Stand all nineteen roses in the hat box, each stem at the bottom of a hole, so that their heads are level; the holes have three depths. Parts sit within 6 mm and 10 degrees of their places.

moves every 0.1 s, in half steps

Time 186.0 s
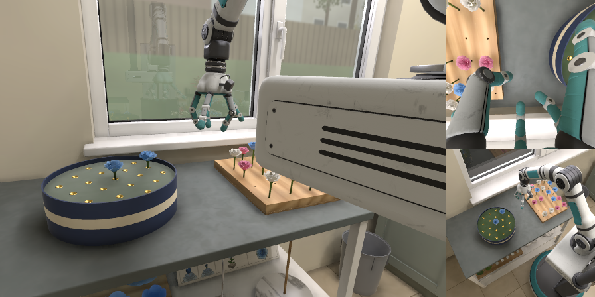C516 R496538438497600496414500551056t500464647i612463629m521529647r479529647l387463629e535412370

R590498533
R591498531
R591496531498500499500
R589496532
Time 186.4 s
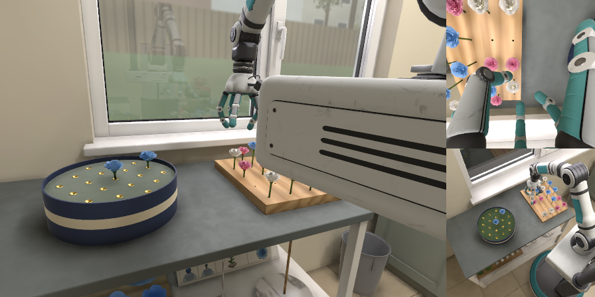C516 R516538446497600495414500551056t500464647i612463629m521529647r479529647l387463629e543411373

R589498532
R590500530
R591500529
R590500530
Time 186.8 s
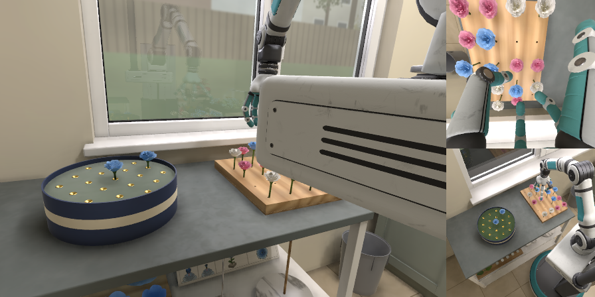C516 R535538453497600495414500551056t500464647i612463629m521529647r479529647l387463629e552412377

R587500531
R578512526
R568530516
R544546509
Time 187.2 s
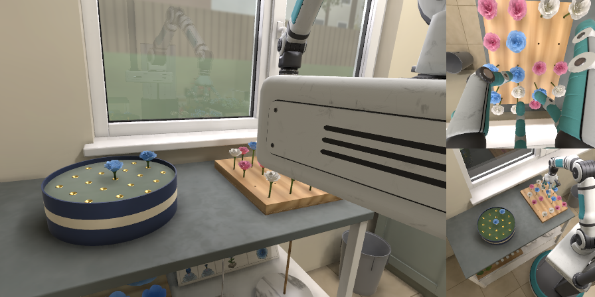C516 R551543458497600495414501551056t500464647i612463629m521529647r479529647l387463629e559416381

R519554503
R503552499
R498546499
R498536496500500500500
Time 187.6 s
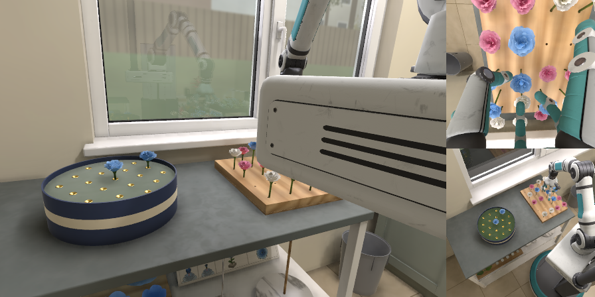C516 R552554459498600494414501551056t500464647i612463629m521529647r479529647l387463629e560422387

R500526496
R500514496
hold
hold
hold
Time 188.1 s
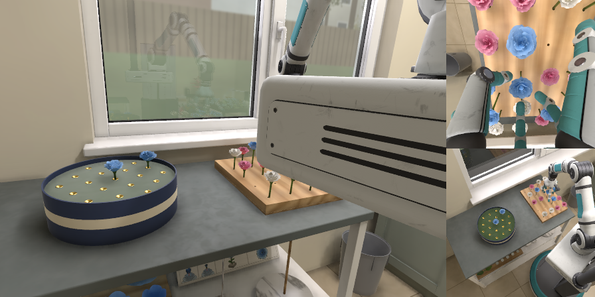C516 R552557458498600494414501551056t500464647i612463629m521529647r479529647l387463629e560424388

hold
hold
R499498497
R498498496
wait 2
R503500499t500502500m498498500r501499500
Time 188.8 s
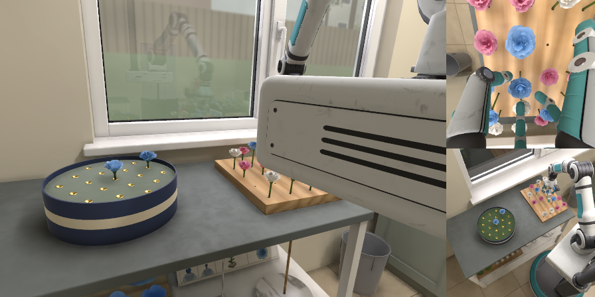C516 R552557458498600494414501551056t500464647i612463629m521529647r479529647l387463629e559424388

Rt500505500m496496500r503497500
Rt500509500m494493500r505494500
Rt500510500m496495500r506492500
Rt500506500m496494500r503496500
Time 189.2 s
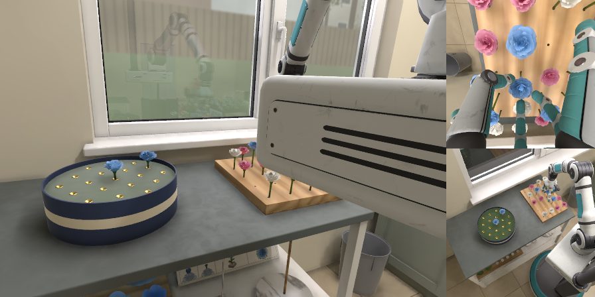C516 R552557458498600494414501551041t500472647i612463629m517524647r483524647l387463629e560424388

Rm498497499r503495499
Rt500504498m498496498r501498499l501500501
Rt500508497i496501503m496494497r503496498l503501503
Rt500509496i494502505m496494497r504496498l507502506
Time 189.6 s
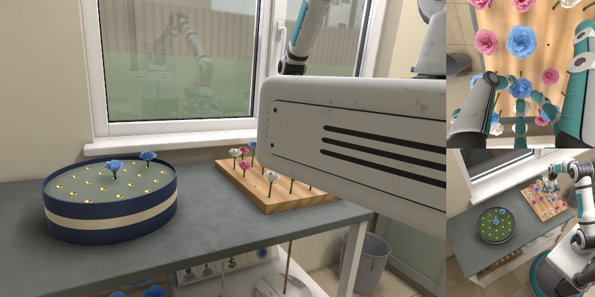C516 R552557458498600494414501551038t500473647i612464630m516523647r484522647l388463630e560424388

R501490498i494502505r504495497l508503507
R503478499i494502505
R502464501i494502505m496493497l506502505
R502454501i494502504l506502505
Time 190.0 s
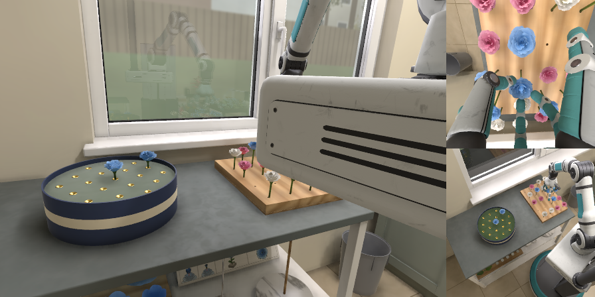C516 R552553458498600494414501551038t500474647i604466636m516523647r484522646l395466636e560422387

R502444501i494502504l506502504
R498436499i494502504l503501502
R482432496500498500500i493502504l502501501
R459434491500494500500i493502504l503501502
